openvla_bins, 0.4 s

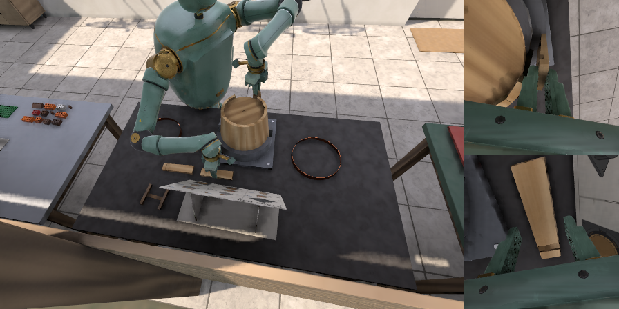R -73 68 1011, 6 52 85, -17 85 -51, 56. L 108 -282 982, 11 45 89, 53 -78 33, 11. Base. Camera 943, -6 -52 -85

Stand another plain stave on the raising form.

129 131 134 128 128 128 129 125 133 129 127 125 124 0 128 128 128
